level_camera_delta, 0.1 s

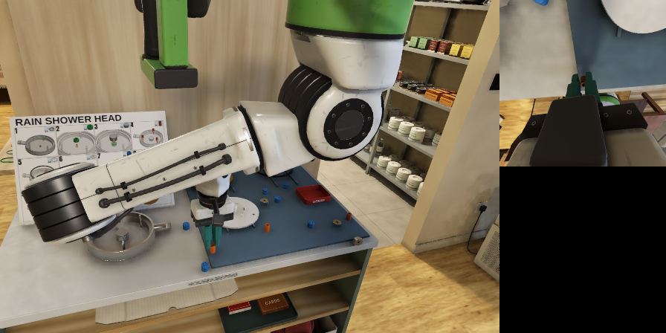R -58 568 650, 0 100 0, 91 0 41, 13. Base. Camera 1463, 3 47 88, 100 -7 0

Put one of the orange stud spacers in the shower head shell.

R485467499500500500496 B500500500
